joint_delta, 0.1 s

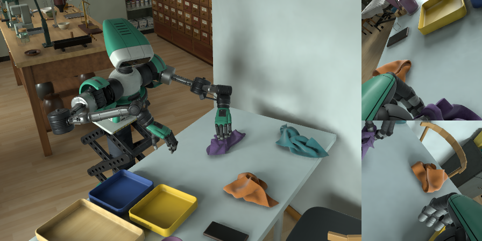R joints 122 75 -95 113 -91 63 -165, 543 -260 175, 0 0 -100, 91 42 0, 60, tips 15 9 124, 21 84 126, 4 84 125, -13 85 122, -27 87 109. L joints 84 22 -51 74 74 -77 -22, 645 30 115, 1 0 -100, -46 89 0, 0, tips 15 -44 122, 16 -60 126, 4 -58 124, -13 -52 122, -28 -54 109. Torso joints 142. Base. Camera 1501 -1344 1075, -55 69 -47, 80 60 -6

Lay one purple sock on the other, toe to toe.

R500500500500500500500499t500501500i500500500m500500500r500500500l500500500 L496528518527534471461500t504472485i503522491m500507496r500500500l500500500 B500500500
